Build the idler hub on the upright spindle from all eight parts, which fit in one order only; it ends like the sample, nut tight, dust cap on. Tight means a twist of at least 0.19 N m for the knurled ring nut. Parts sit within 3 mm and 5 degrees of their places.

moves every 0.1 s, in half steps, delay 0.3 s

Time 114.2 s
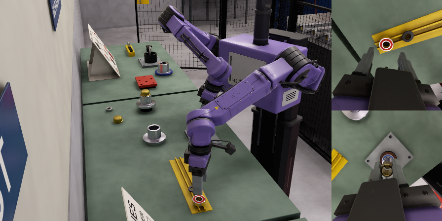C526 R531662569472595512538500592027e503573625 L520670467500600500530500595058e591586501

R500514500500500500500
R503518499
R501498498500500500500
hold
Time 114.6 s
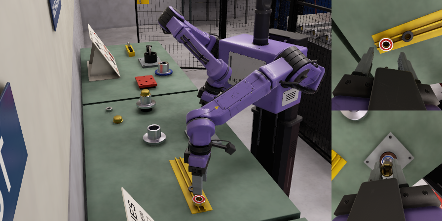C526 R531663569471595512538500592027e503574624 L520670468500600500530500595058e591586501

hold
hold
hold
hold
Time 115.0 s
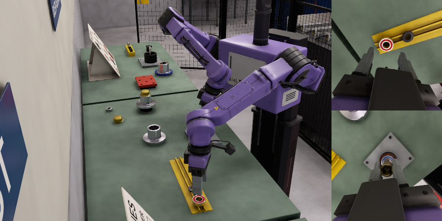C526 R531664569471595512538500592027e503574624 L520670467500600500530500595058e591586501

R503498497
hold
R503500497
R503502497499500497500
R503504497
R503506497
R503508497
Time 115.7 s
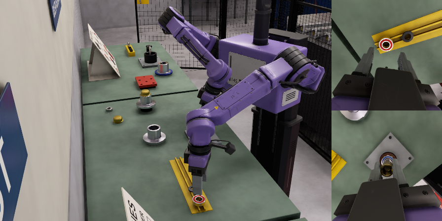C526 R531664569471595512538500592027e504574624 L520670468500600500530500595058e591586501

R503508497
R503510497
R503510497
R503512497
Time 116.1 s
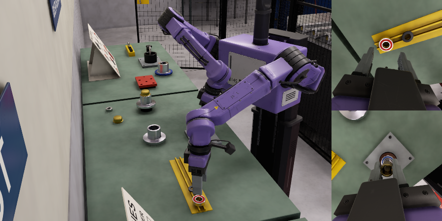C526 R531665569471595512539500592027e503575624 L520670468500600500530500595058e591586501

R503512497
R503512497
R503510497
R503510497
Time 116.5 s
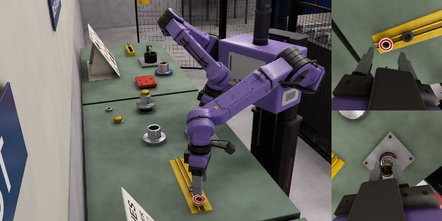C526 R531666569471595512539500592027e503575623 L520670468500600500530500595058e591586501

R503510497
R503512497
R503512497
R503512497
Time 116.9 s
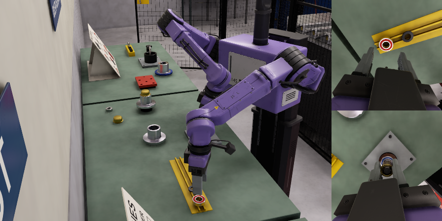C526 R531668569472595512539500592027e503576622 L520670468500600500530500595058e591586501

R503510497
R503510497
R503510497
R503512497
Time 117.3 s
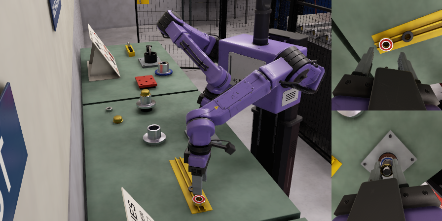C526 R531670569472595512539500592027e502577622 L520670468500600500530500595058e591586501

R503512497
R503510497
R503510497
R503510497
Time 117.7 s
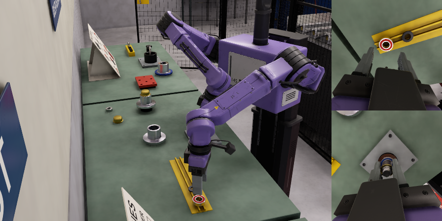C526 R531672569472595512539500592027e502578621 L520670468500600500530500595058e591586501

R503508497
R503506497
R503504497
R503504497
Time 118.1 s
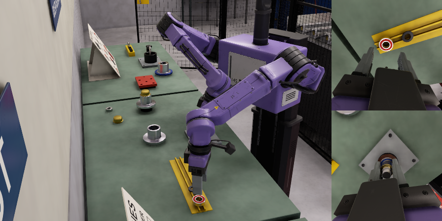C526 R531674569472595512539500592027e502579620 L520670468500600500530500595058e591586501

hold
hold
R501500498
hold
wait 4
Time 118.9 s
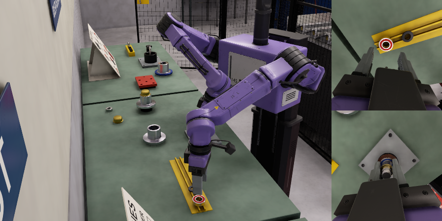C526 R531674569472595512539500592027e502579620 L520670468500600500530500595058e591586501

hold
hold
R500500500500500500518
hold
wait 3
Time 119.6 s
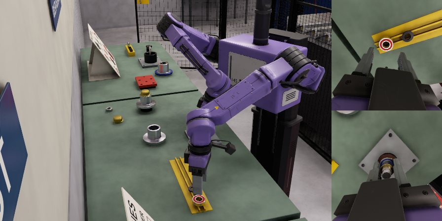C526 R531674569472595512538500592044e502579620 L520670467500600500530500595058e591586501

hold
R503496499
R503488499500500500535
R503470499
R503452499
R503430499
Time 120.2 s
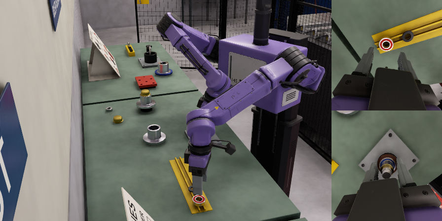C526 R531674569472595512539500592045e502579620 L520670467500600500530500595058e591586501

R500416500
R485414500499500497500
R462426502499500493500
R432454502496500488500
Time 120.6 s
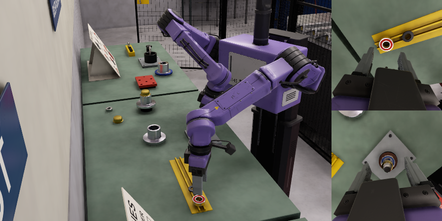C526 R531666569472595512538500592080e502576623 L520670467500600500530500595058e591586501

R405480504494500484500
R387500505492500482500
R381506505492500482500
R379510504492500482500
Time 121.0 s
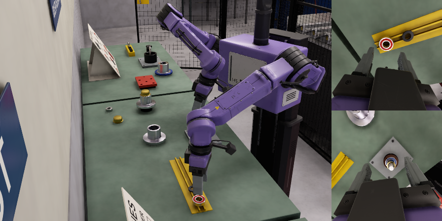C526 R525655569476597510538500592080e501572632 L520670467500600500530500595058e591586501

R379510504492500482500
R377510503492500482500
R379512504492500482500
R393518503492500484500
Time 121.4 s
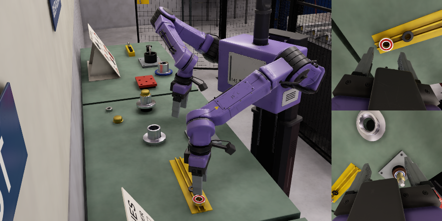C526 R505655569487599506538500592080e494577643 L520670467500600500530500595058e591586501

R412528504493500486500
R443540502
R469546502
R487542501
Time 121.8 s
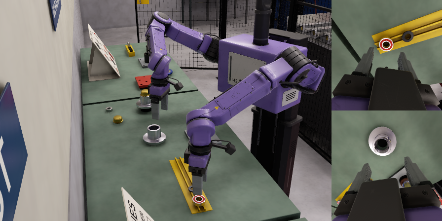C526 R487658570497600502538500592080e490584650 L520670467500600500530500595058e591586501

R496532500
hold
R500510500
hold
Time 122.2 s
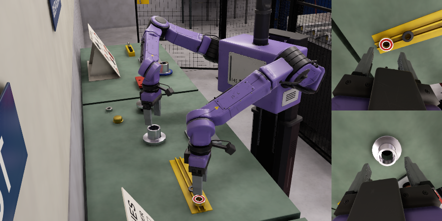C526 R481664570500600500538500592080e487588651 L520670467500600500530500595058e591586501

hold
hold
R500502500
R499506502
